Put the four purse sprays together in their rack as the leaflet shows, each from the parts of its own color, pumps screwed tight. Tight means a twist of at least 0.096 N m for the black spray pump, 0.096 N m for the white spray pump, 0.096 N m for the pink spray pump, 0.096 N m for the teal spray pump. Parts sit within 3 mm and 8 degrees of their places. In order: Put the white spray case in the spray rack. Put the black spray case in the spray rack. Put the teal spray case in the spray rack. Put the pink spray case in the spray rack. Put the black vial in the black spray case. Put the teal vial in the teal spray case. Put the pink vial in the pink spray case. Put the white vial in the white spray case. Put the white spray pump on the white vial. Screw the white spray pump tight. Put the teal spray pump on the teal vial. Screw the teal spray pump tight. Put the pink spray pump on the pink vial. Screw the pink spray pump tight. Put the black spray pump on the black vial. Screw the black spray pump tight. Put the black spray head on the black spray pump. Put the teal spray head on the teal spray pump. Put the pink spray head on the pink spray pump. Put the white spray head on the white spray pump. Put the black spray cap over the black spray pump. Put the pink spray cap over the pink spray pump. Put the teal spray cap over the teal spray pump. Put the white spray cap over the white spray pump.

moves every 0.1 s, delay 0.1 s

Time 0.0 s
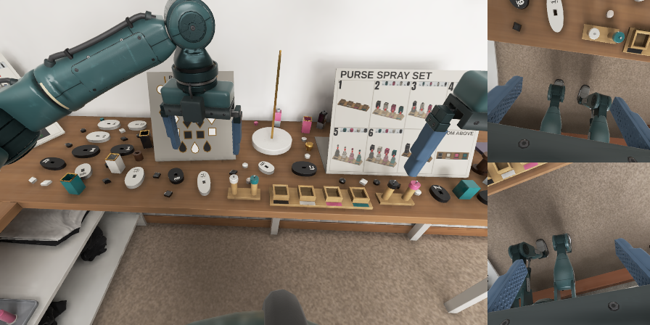C542 R577558305500600500599500485110e616489243 L487573341501600500599499485110e421545316 E508542

hold
R500498500 L500498500
R500492500e500492500 L500492500e500492500
R500485500e500484500 L500485500e500484500
R500479500e500479500 L500479500e500479500
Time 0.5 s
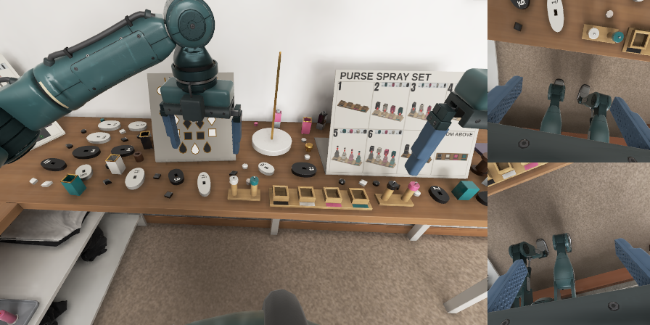C542 R577558305500600500599500485110e616490243 L487573341501600500599499485110e421546316 E508542

R500475500e500478499 L500475500e501477500
R500474500e500478499 L500474500e501477500
R500477500e500478499 L500476500e501478500
R500479500e500479500 L500479500e500479500
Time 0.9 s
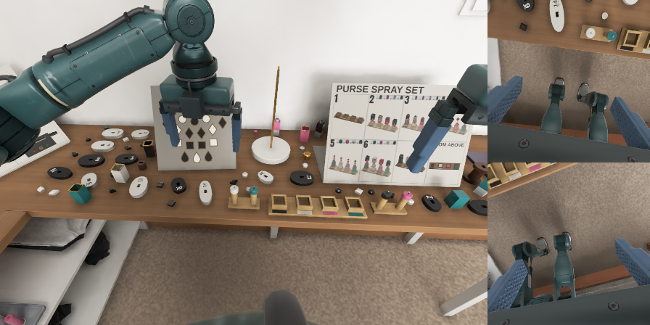C542 R577557305500600500599500485110e616488243 L487571341501600500599499485110e421544316 E508542

R500479500e500479500 L500479500e500479500
R500481500e500480500 L500481500e500480500
R500481500e500480500 L500481500e500480500
R500480500e500480500 L500481500e500480500
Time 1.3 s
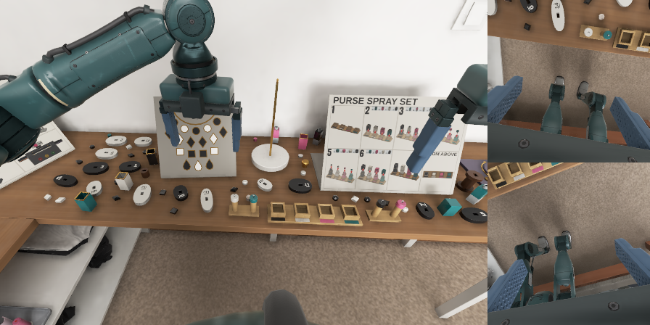C542 R577557305500600500599500485110e616489242 L487571341501600500599499485110e421545316 E508542

R500480500e500480500 L500480500e500480500
R500483500e500480501 L500483500e499481500
R500490500e501484502 L500490500e499486499
L500497500
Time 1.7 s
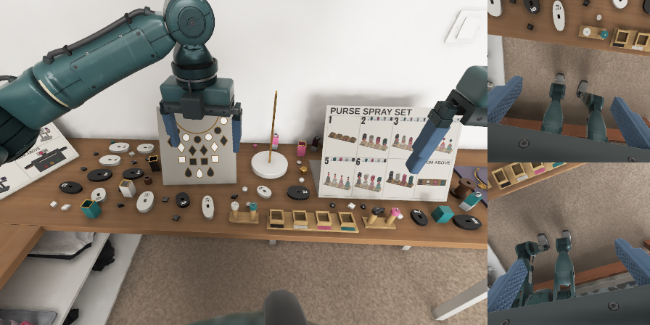C542 R577558305500600500599500485110e616489243 L487572341501600500599499485110e421545316 E508542

R500500500
hold
hold
hold
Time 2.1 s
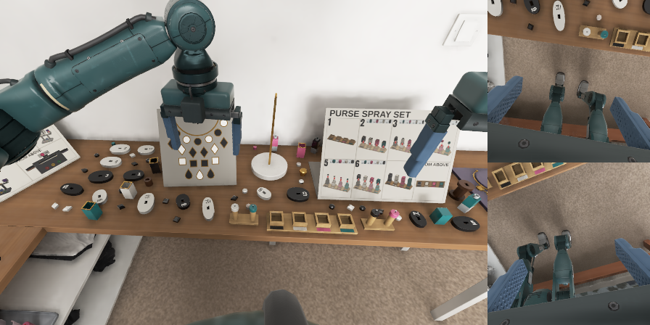C542 R577559305500600500599500485110e616489243 L487573341501600500599499485110e421545316 E508542

E495500
E475498
E444495
E410492
E386490
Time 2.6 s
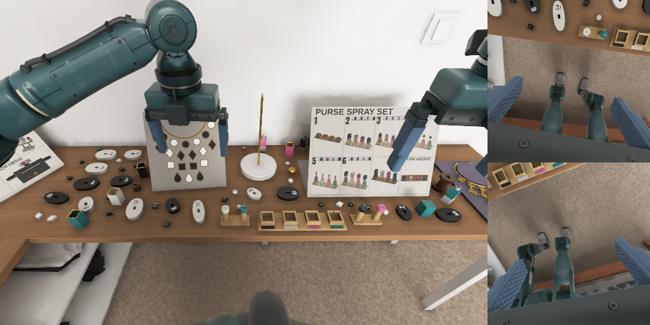C541 R566559315500600500600500499110e613489258 L471574338501600500600499499110e409545303 E500541

E376490
E383490
E405492
E440495
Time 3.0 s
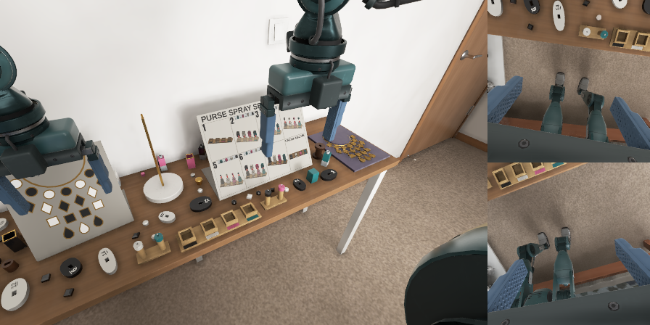C539 R516560334500600500588500548110e585490307 L422575307501600501588499548110e386546247 E471539

hold
hold
hold
hold
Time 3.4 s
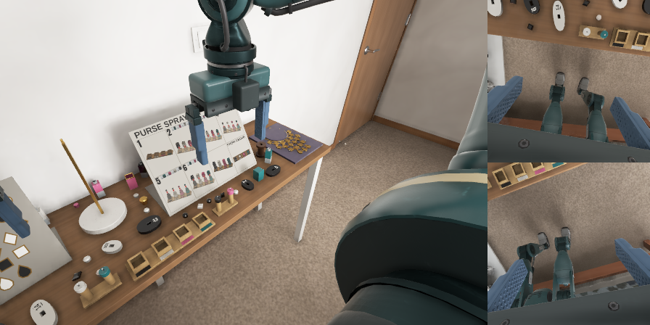C538 R500560334500600500580500561110e572490319 L412575294501600501580499561110e384546229 E462538

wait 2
E501500
E512501
E536502
E567503
E599505
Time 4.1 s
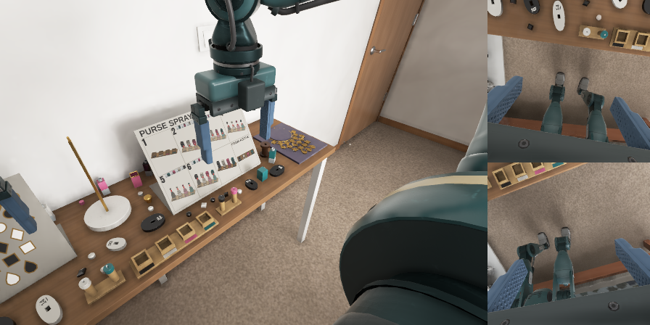C538 R509560334500600500584500554110e579490313 L417575301501600501584499554110e385546239 E467538

E626506
E645507
E654508
E653508
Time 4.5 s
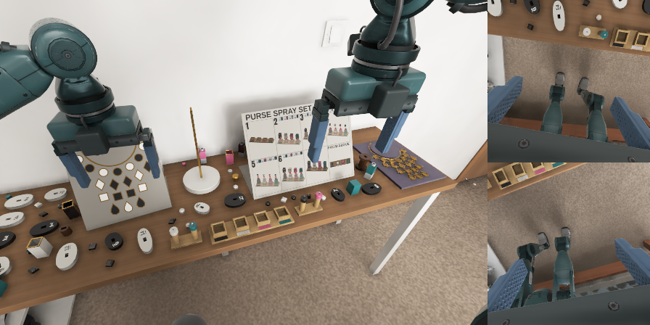C539 R555559321500600500599500511110e609490271 L458574333501600500599499511110e401546291 E493540

E643507
E624506
E596505
E562503
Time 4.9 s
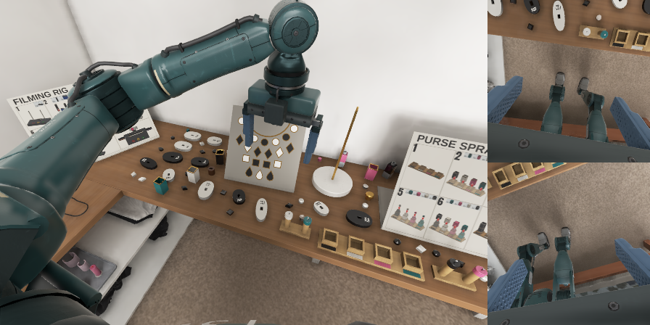C541 R600559273500600500586500450110e613489201 L529574340501600500586499450110e458545340 E530541

hold
hold
hold
hold
